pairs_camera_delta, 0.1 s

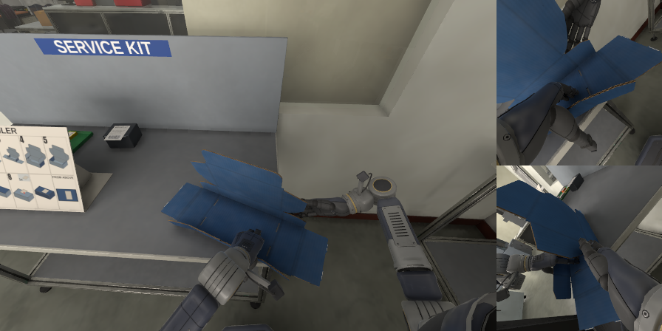R 166 180 566, -63 71 -32, -65 -26 72, 29, tips 55 103 75, 27 143 97, 5 153 103, -18 145 98, -40 123 85. L 15 276 591, 2 67 74, -41 68 -61, 96, tips 15 12 123, 21 -106 124, 4 -106 125, -12 -106 122, -28 -104 103. Base. Camera 1476, 0 -71 -71

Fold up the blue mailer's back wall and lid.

R: position x=+8 y=-10 z=+1 rotation rx=-6.6 ry=+0.0 rz=+2.9 grip=-1 thumb thumb_x=+0 thumb_y=+0 thumb_z=+0 index index_x=+0 index_y=+0 index_z=+0 middle middle_x=+0 middle_y=-2 middle_z=+2 ring ring_x=+0 ring_y=+0 ring_z=+0 little little_x=+0 little_y=+0 little_z=+0 | L: position x=-2 y=+13 z=+6 rotation rx=-3.5 ry=-1.0 rz=+0.9 grip=-7 thumb thumb_x=+0 thumb_y=+0 thumb_z=+0 index index_x=+0 index_y=+0 index_z=+0 middle middle_x=+0 middle_y=+14 middle_z=+2 ring ring_x=+0 ring_y=+0 ring_z=+0 little little_x=+0 little_y=-1 little_z=+0 | base forward=+0 left=+0 turn_left=+0.0
